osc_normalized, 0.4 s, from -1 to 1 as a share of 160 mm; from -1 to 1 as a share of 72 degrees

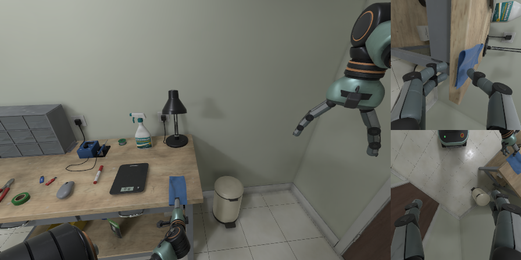R 603 10 1279, 0 0 -100, 0 100 0, 126, tips 0 -75 146, 12 74 147, -12 74 147. L 468 435 797, 63 63 -46, 32 33 89, 37, tips 0 30 145, 12 -24 146, -12 -24 147. Camera 124 56 1501, 68 54 -50, 62 -78 0

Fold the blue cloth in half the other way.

[0.003, 0.005, -0.001, 0.000, 0.000, 0.000, -1.00, 0.000, 0.000, 0.000, 0.000, 0.000, 0.000, 0.000, 0.000, 0.000, 0.082, 0.084, -0.026, 0.003, -0.002, 0.000, 0.48, 0.000, -0.007, 0.003, 0.000, -0.006, 0.005, 0.000, -0.007, 0.001]
